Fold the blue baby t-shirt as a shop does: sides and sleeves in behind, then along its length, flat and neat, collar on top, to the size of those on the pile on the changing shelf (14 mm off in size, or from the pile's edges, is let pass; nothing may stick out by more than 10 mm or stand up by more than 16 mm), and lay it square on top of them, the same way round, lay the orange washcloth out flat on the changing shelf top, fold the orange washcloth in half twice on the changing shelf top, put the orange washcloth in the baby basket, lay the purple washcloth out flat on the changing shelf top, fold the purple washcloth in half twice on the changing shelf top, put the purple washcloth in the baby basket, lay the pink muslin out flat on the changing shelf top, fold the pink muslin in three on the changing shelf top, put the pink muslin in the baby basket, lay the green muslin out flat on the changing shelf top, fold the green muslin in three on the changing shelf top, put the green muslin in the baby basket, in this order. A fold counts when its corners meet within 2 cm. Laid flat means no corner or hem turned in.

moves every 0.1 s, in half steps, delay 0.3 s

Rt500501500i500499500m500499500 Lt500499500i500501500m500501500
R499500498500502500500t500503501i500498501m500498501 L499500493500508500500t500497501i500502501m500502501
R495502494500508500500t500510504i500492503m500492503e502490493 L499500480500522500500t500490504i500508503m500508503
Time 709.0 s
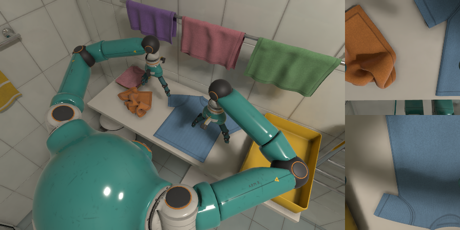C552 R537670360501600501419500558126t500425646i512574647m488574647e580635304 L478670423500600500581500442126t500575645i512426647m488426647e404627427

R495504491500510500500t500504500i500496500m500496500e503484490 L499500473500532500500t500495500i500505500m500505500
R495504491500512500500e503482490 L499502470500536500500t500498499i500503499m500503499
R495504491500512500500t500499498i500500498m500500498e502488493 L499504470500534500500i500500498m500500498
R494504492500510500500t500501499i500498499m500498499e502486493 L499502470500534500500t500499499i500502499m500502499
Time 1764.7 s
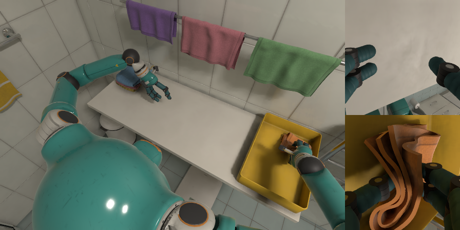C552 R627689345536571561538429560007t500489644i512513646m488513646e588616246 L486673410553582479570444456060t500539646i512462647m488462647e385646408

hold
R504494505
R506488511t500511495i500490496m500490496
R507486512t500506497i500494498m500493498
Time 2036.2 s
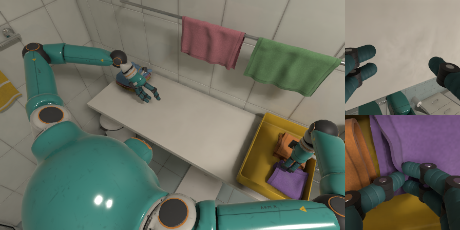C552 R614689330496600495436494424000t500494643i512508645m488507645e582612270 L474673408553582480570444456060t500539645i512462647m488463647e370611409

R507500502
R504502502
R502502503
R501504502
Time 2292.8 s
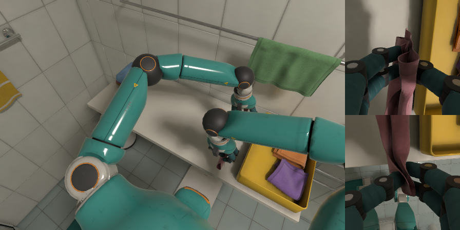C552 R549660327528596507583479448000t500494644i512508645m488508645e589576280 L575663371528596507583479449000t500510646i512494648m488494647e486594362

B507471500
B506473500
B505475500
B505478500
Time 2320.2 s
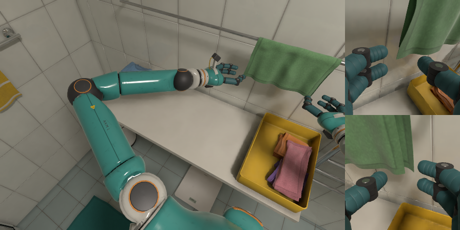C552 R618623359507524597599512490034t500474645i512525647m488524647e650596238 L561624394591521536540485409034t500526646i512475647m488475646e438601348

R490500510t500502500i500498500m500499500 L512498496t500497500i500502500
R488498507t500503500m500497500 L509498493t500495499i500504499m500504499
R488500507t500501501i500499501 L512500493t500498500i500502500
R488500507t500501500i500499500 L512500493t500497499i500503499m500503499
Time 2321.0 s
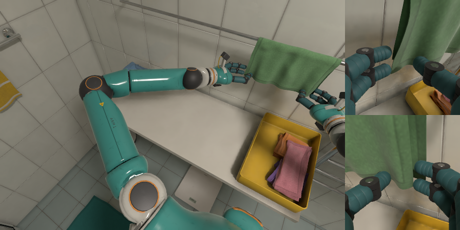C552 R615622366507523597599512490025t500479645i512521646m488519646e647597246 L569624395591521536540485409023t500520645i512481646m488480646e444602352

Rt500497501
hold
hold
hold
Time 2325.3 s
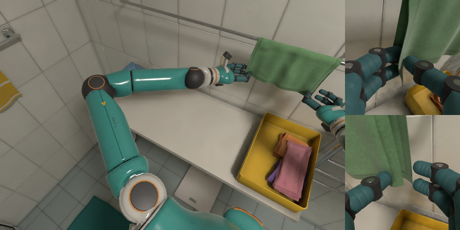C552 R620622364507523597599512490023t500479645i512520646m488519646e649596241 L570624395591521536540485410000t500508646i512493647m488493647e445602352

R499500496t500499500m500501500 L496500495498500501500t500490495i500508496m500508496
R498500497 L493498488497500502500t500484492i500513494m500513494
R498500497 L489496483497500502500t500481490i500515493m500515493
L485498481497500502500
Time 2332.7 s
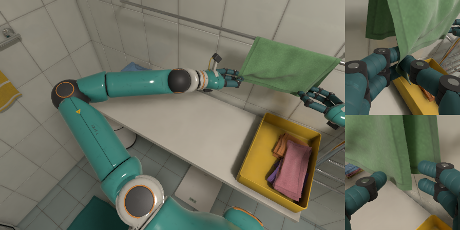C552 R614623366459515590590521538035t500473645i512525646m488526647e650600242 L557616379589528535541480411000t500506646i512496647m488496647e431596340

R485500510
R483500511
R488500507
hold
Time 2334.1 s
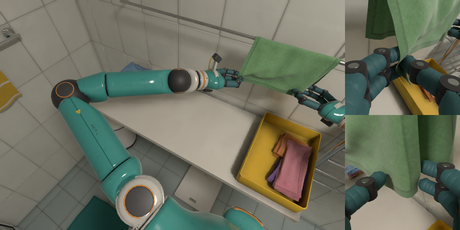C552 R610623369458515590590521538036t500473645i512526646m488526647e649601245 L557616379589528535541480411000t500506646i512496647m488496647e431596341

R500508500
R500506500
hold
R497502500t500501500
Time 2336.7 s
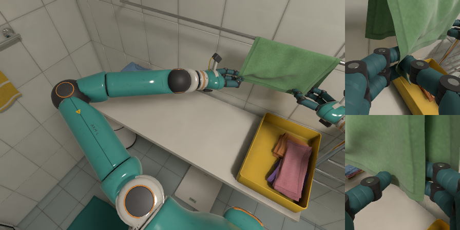C552 R609623368462515591591521535021t500481645i512519646m488519646e650603244 L557616379589528535541480411000t500506646i512496647m488496647e431596340

R500498497i500495500m500495500
R499500496500504500500i500498499m500498499
R499500498500504500500t500506498i500495499m500495499
R499502498499504498500t500504500i500496500m500496500
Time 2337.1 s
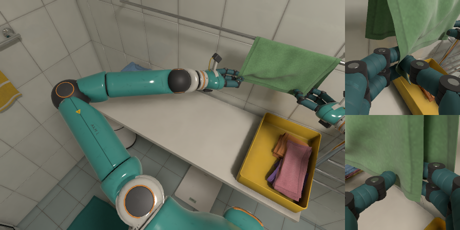C552 R609623367464516592592520532013t500485645i512515646m488515647e650603243 L557616379589528535541480411000t500506646i512496647m488496647e431596340

R499498498499504498500t500503501
Rt500502502i500497501m500496501
R500500500500502500500t500504500i500496500m500496500
Rt500505500i500495500m500495500
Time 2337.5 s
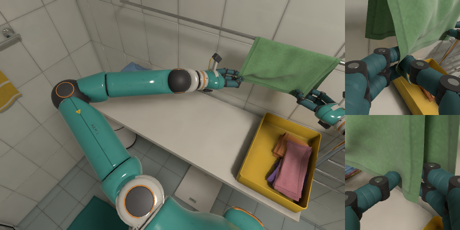C552 R609623367467517593594520529004t500489645i512511646m488510646e651605242 L557616379589528535541480411000t500506646i512496647m488496647e431596341

Rt500505500i500495500m500495500
Rt500505500i500495500m500495500
Rt500506500i500495500m500494500
Rt500505499i500494499
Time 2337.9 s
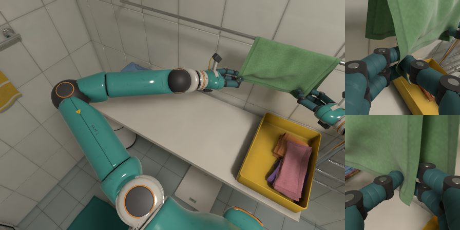C552 R609623367468517593594520528000t500493646i512507647m488506647e651606242 L557616379589528535541480411000t500506646i512496647m488496647e431596341

Rt500509496i500493497m500492497
Rt500515493i500488495m500487494
Rt500519490i500485493m500484492
hold
hold
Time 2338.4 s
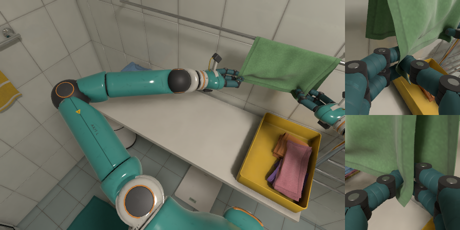C552 R609623367468517593594520528000t500494647i512505648m488505649e651606242 L557616379589528535541480411000t500506646i512496647m488496647e431596340

hold
hold
R492490483496508501500 L504502505
R482482468490514500500 L508502507498498501500
R476478460487516500500 L508502507497498502500
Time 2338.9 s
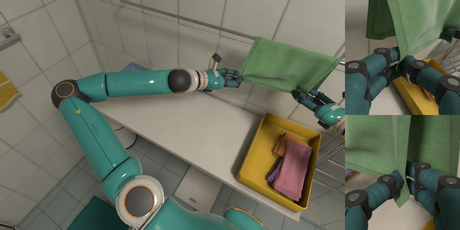C552 R609623367468517593594520528000t500495647i512504647m488504648e651606242 L557616379589528535541480411000t500506646i512496647m488496647e431596341

R472480461487518500500 L504500505497498502500
R472484461487518500500 L501502504
R470486462487518500500e492466496 L498500501497498502500
R464488465486516501500 L485498491494494505500
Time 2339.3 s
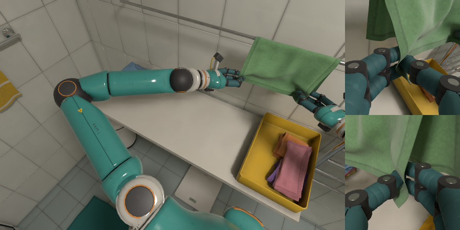C552 R606619360477523595596522517000t500495647i512504647m488504648e652603239 L558617380589530535542480411000t500506646i512496647m488496647e433596342

R457492468483516501500 L469494481492492509500
R449494471483516501500 L455492472490492510500
R446494477483516501500 L447492468490492510500
R450494479484512500500 L449492471492494509500
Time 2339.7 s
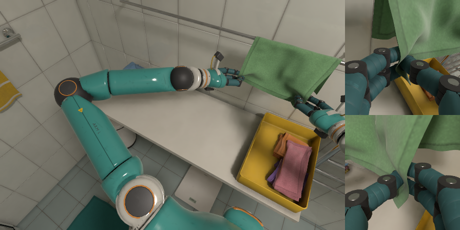C552 R599617353490532594597524502000t500496647i512504647m488504648e649596239 L556617379587534537545478413000t500506646i512496647m488496647e431596340

R457494478488506502500 L456492477492496509500
R460494478490504503500 L463492479492498506500
R461492480490504503500 L465492479492498506500
R459490481491504502500e475470517 L461492480492498506500
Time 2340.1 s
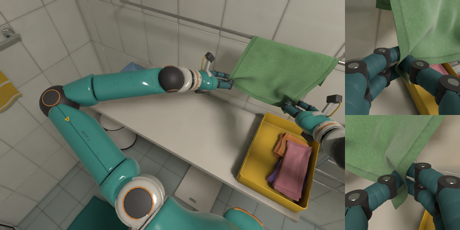C552 R588616347499543590597524490000t500496647i512504647m488504648e644590246 L545615373582542538551476417000t500506646i512496647m488496647e423597333

R458492480491504502500e474468516 L458490480492498506500
R457492478490504503500 L458490480493496508500
R457492478490504503500 L457492478495496509500
R454488478490504503500 L456490477495494509500
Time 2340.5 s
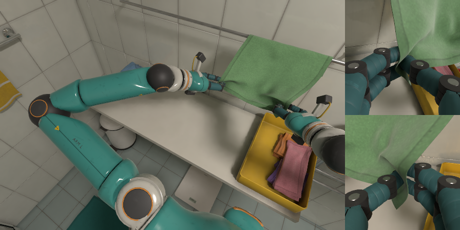C552 R580614343500548588596525486000t500496647i512504647m488504648e639584249 L537614369579548537553474420000t500506646i512496647m488496647e418600327

R457492478491504502500 L457492478493494508500
R472496487493502501500 L474494487
L492500496
R501500502
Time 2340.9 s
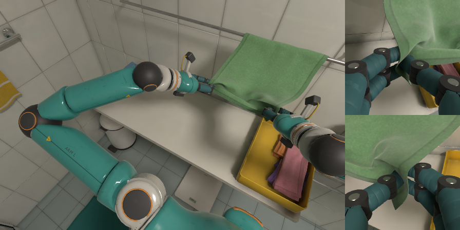C552 R570612338502554584595526481000t500496647i512504647m488504648e633578253 L527612364575554538558474423000t500506646i512496647m488496647e414602322

L503500500
hold
hold
hold
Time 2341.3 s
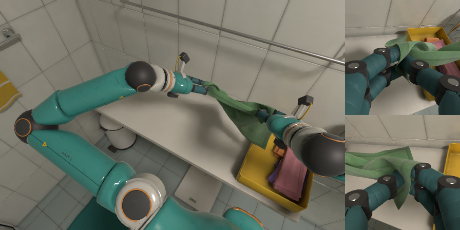C552 R568612337502556583594526480000t500496646i512504647m488504648e632578254 L525612363574556538559474424000t500506646i512496647m488496647e413603321

hold
hold
hold
B500501500
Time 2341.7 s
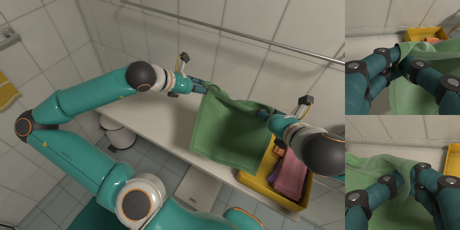C552 R568612337502556583594526480000t500496646i512504647m488504648e632578254 L525611363574556538559474424000t500506646i512496647m488496647e413603321

B500503500
B500506500
B500509500
B500512500
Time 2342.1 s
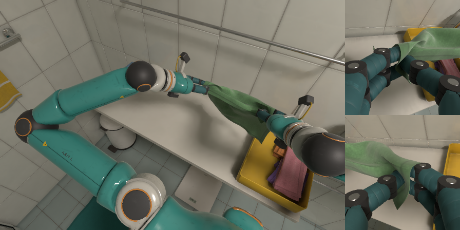C552 R568612337502556583594526480000t500496646i512504647m488504648e632578254 L525611363574556538559474423000t500506646i512496647m488496647e413603321

B500516500
B500519500
B500522500
B500524500
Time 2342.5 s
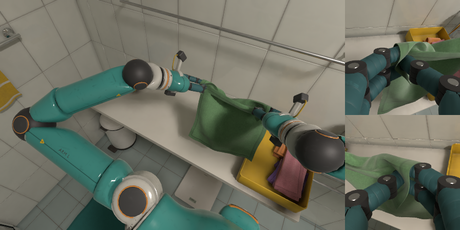C552 R564612340502556583594526480000t500496646i512504647m488504648e628578257 L521611365574556538559474424000t500506646i512496647m488496647e409603324

B500527500
B500529500
B500531500
B500533499
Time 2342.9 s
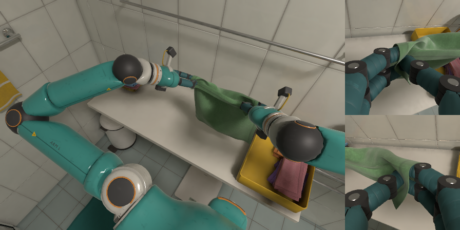C552 R557612345502556583594526480000t500496646i512504647m488504648e619578263 L514611371574556538559474424000t500506646i512496647m488496647e400603330

B500535499
B500537500
B500538500
B500539500
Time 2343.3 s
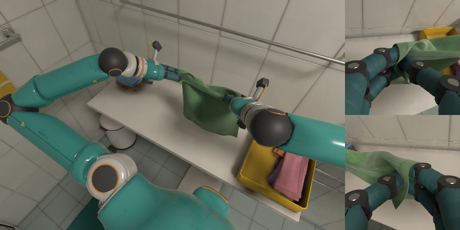C552 R545612353502556583594526480000t500496646i512504647m488504648e608578271 L503611379574556538559474423000t500506646i512496647m488496647e389603339

B500539500
B500539500
B500539500
B500540500
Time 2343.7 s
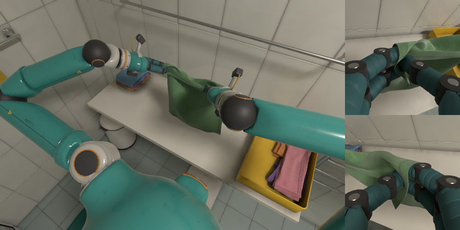C552 R533612362502556583594526480000t500496646i512504647m488504648e598578278 L491611387574556538559474423000t500506646i512496647m488496647e379603346

B500539500
B500538499
B500537499
B500537500
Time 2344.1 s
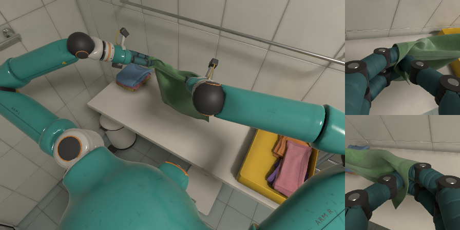C552 R518612373502556583594526480000t500496646i512504647m488504648e580578291 L475611398574556538559474423000t500506646i512496647m488496647e361603358

B500535500
B500533500
B500530500
B500528500
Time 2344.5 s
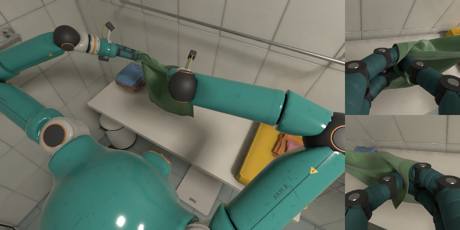C552 R505612382502556583594526480000t500496646i512504647m488504648e568578300 L462611408574556538559474423000t500506646i512496647m488496647e349603367

B500526500
B500523500
B500520500
B500518500
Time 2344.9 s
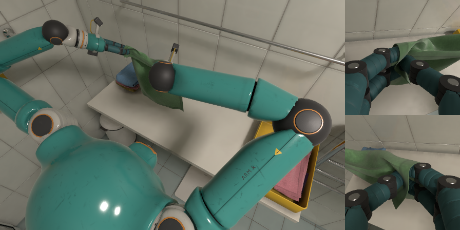C552 R495612390502556583594526480000t500496646i512504647m488504648e557578307 L452611415574556538559474423000t500506646i512496647m488496647e338603375

B500515500
B500512500
B500508500
B500505500
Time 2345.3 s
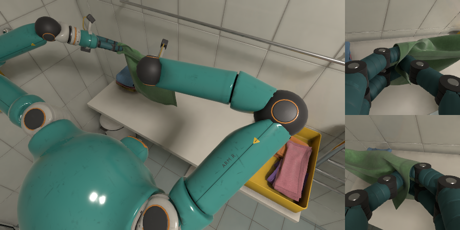C552 R488612394502556583594526480000t500496646i512504647m488504648e552578311 L445611420574556538559474423000t500506646i512496647m488496647e333603378

hold
hold
hold
hold
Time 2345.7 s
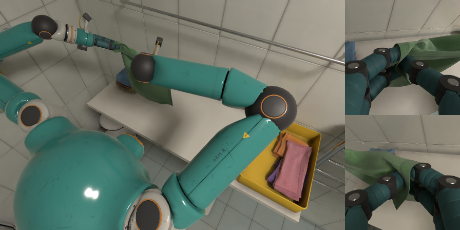C552 R485612397502556583594526480000t500496646i512504647m488504648e549578313 L442611422574555538559474423000t500506646i512496647m488496647e330603381

R522504503502500499500 L522504503502500499500
R545508502503500498500 L544508504503500498500
R559510504506500498500 L557510504506500498500
R555508505506500498500 L555508505506500498500
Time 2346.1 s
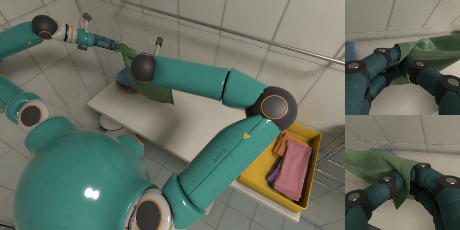C552 R485612396502556583594526480000t500496646i512504647m488504648e549578313 L442611422574556538559474423000t500506646i512496647m488496647e330603381

R552508507506500498500 L551506506505500496500
R550508509505500496500 L547506508505498496500
R550508509505500496500 L549508510505498496500
R552508510506500498500 L552508510505500496500
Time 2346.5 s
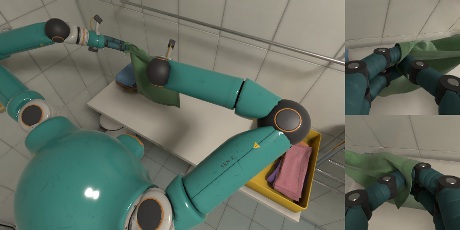C552 R496613397503553584595525480000t500496646i512504647m488504648e556582307 L453613423575553539558476422000t500506646i512496647m488496647e336599388

R550508511506500498500e520516471 L550508511506500498500
R548508513505500496500e519514472 L547508514506500498500
R547506514505500496500e515514478 L545508515505500496500
R547508517506500498500e515518480 L545508515505500496500
